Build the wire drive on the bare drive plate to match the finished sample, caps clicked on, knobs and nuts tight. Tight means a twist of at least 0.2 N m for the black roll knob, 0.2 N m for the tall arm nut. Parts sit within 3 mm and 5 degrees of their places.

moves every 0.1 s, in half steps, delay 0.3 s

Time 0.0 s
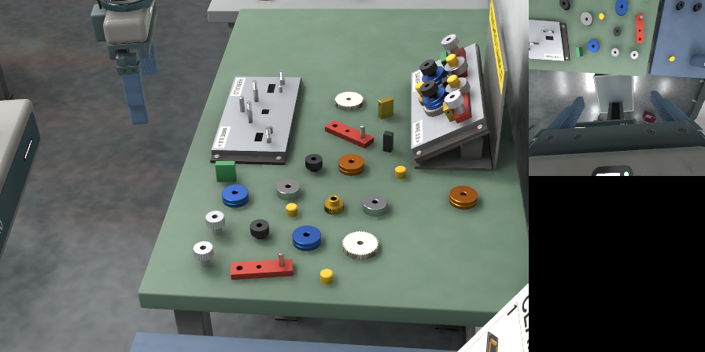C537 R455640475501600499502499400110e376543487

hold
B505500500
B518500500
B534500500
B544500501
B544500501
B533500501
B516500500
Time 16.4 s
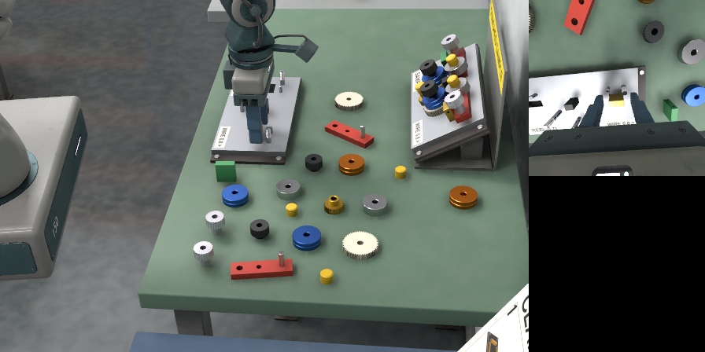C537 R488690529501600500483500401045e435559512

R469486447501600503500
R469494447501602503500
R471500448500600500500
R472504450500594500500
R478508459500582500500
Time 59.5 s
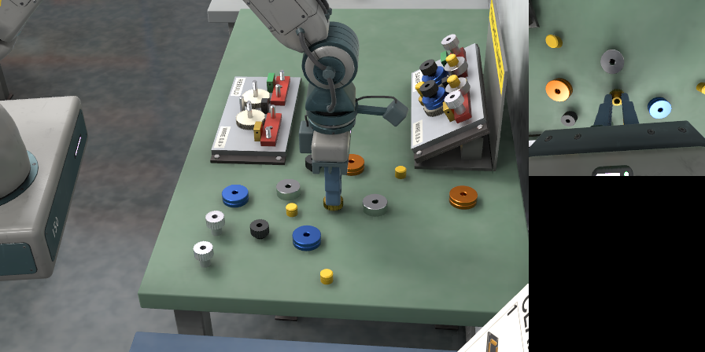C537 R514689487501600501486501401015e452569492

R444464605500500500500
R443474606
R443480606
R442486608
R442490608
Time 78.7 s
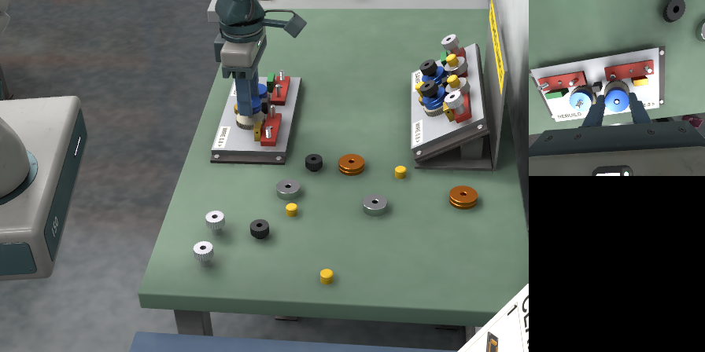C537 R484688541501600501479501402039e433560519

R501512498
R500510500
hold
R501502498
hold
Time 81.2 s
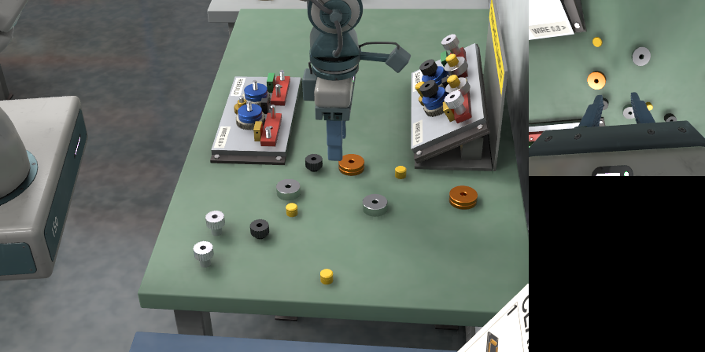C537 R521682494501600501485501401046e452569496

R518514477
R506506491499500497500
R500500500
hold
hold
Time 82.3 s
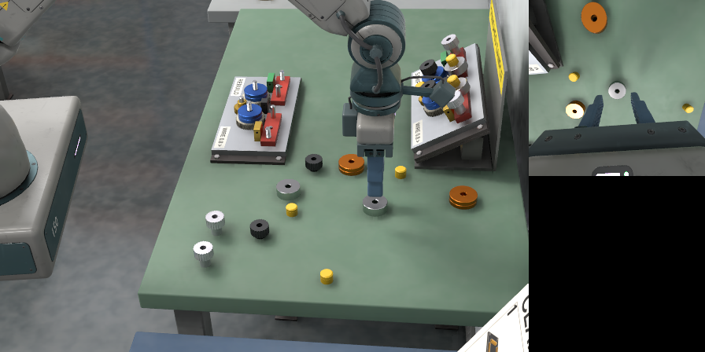C537 R530689484501600500486500401051e460577491

R500522500
R500510500
hold
R500500500
hold
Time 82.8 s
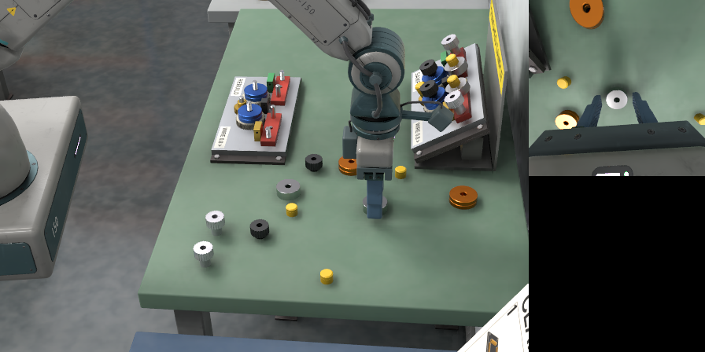C537 R530697484501600500486501401051e463580491

R500500500500500500476
hold
hold
hold
R499496502
R497474507
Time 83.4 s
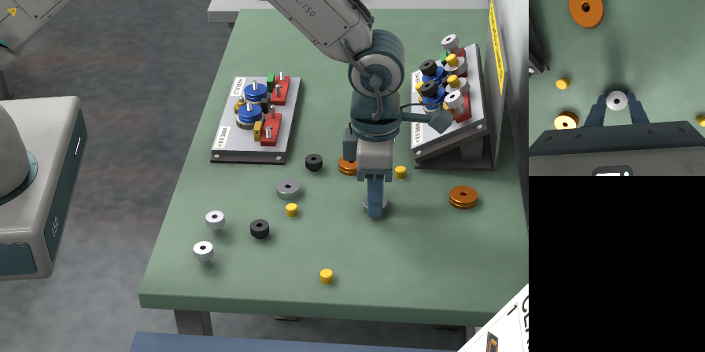C537 R530697484501600500486501401035e463580491

R491450518
R476438549
R461442581
R451454603
R446464610
R446474610
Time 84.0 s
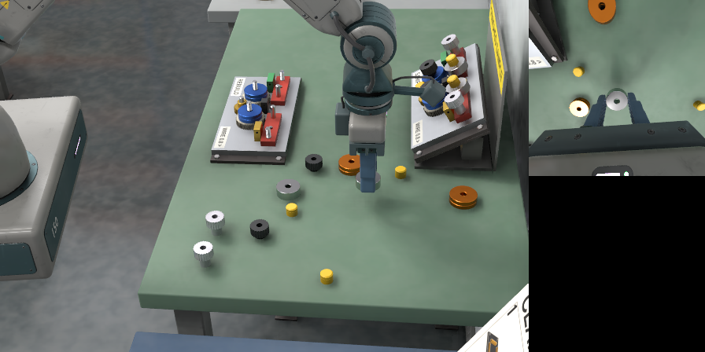C537 R524685496502600500486501401035e456572496

R447480612
R446486614
R446490614
R447494612
R448498610
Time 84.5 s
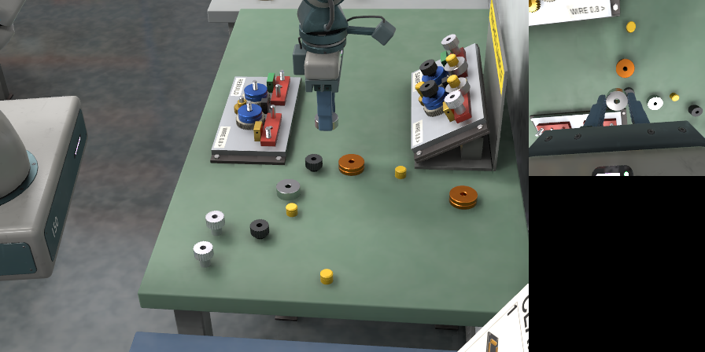C537 R512680522502600500486501401035e444565509

R449502607
R454508596
R466516570
R480522544
R492516520
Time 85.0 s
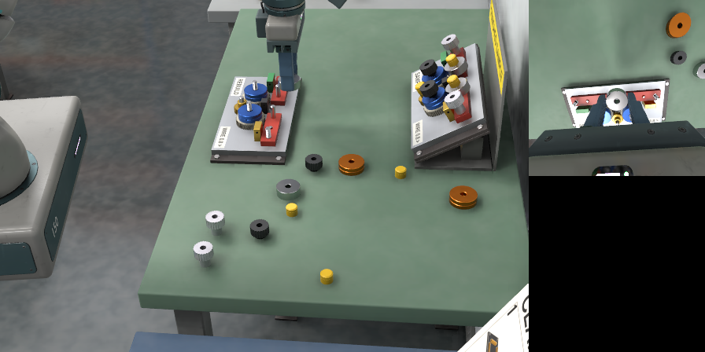C537 R499680550501600500486501401035e437564521

hold
hold
hold
hold
R500502500
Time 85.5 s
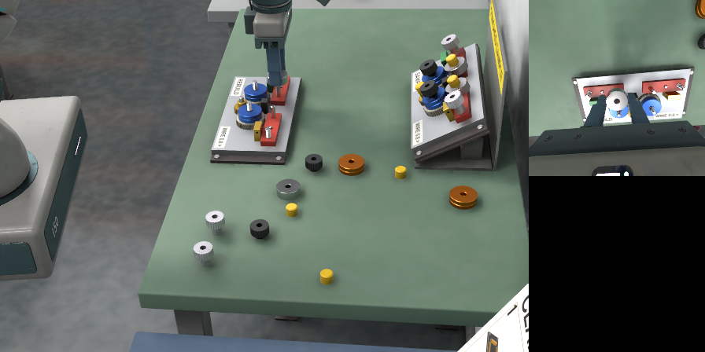C537 R496683556501600501486501401035e437565524

R499506497
R501510498
R501512498
R500512500
R498512499
R500512500498500499500
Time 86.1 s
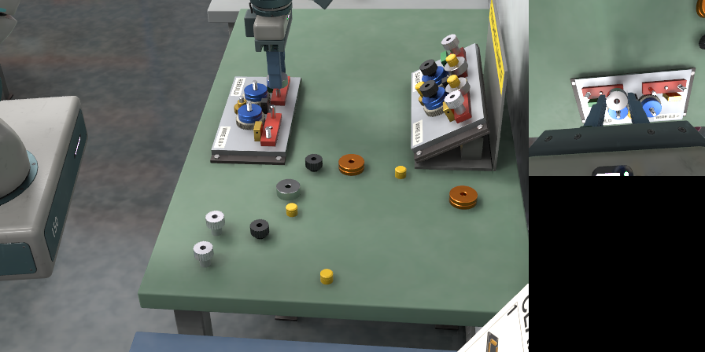C537 R496685555501600501486501401035e438566525

R500510500
R500510500
R500510500
R500512500
R500512500
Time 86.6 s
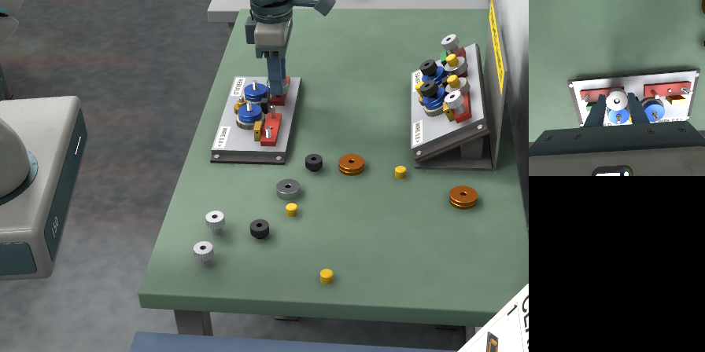C537 R496688555502600500486500401035e439568526

R498510499
hold
R500500500
hold
hold
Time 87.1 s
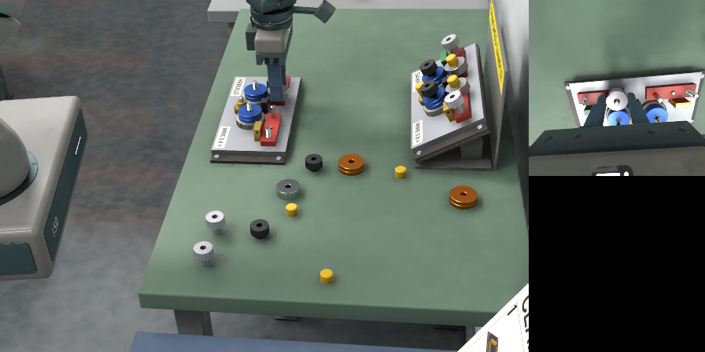C537 R496690555502600500486500401035e440569527

R501500498500500500515
hold
hold
hold
R500490500
R500468500
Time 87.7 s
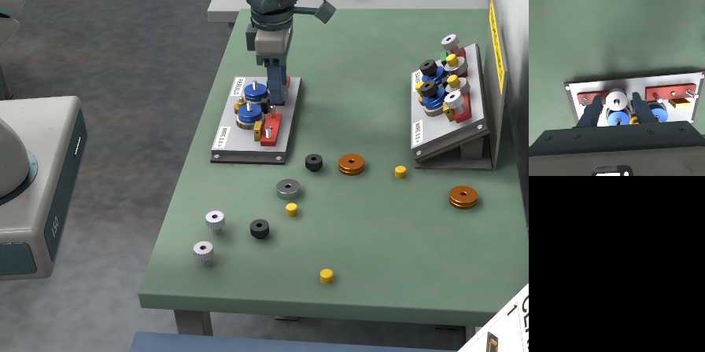C537 R496690555501600500486500401050e440569527

R500454489500502500500
R500458463500506500500
R504472431502512501500
R505484401502516501500
R506494382500520500500
R506500377499520502500
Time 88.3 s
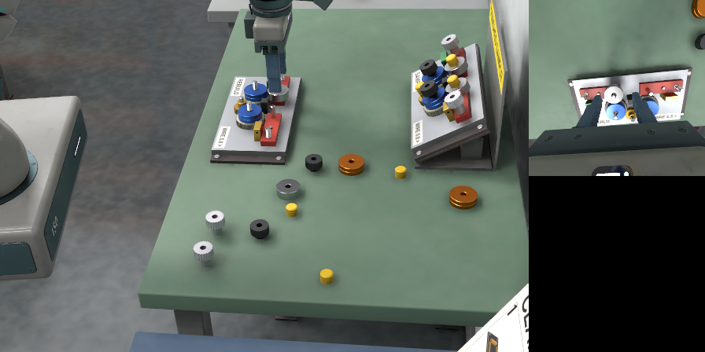C537 R496682549502600500482501402050e437564521

R506506377499520502500
R506510376500520500500
R505512379500520500500
R503514389500520500500
R503516406500516500500
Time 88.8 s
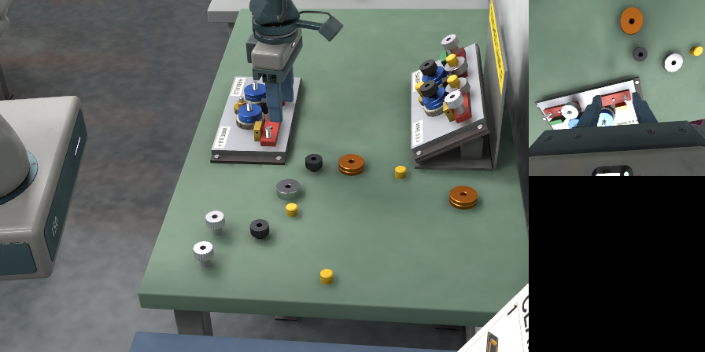C537 R498682521501600500467501406050e437560508

R504518431500512500500
R502516458
R500510483
hold
R500500500
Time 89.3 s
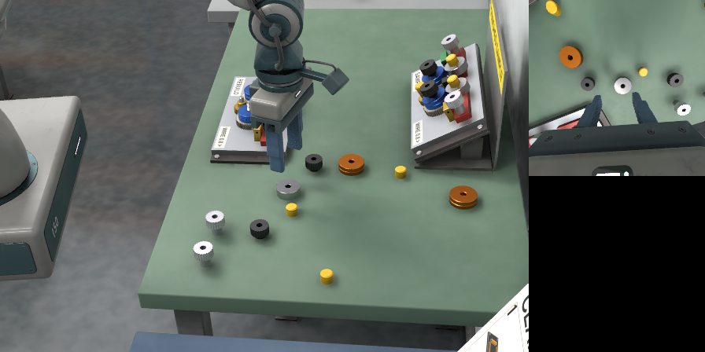C537 R499686497501600501454501411050e441560499

hold
R500506500
R500522500500502500500
R499536502
R500542500
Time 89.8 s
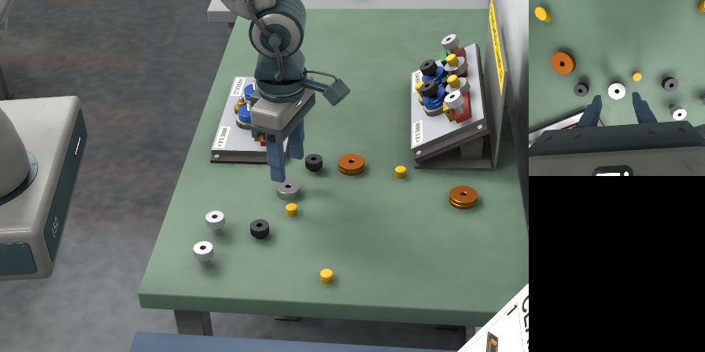C537 R499687496501600501454501411050e442561499

R500536500
R500526500
R500516500
R500508500
hold
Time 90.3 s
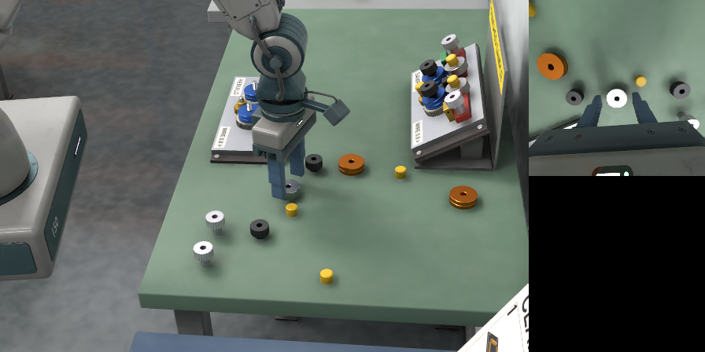C537 R499696496501600501453501412050e448565499

hold
hold
R500500500500500500477
hold
hold
hold
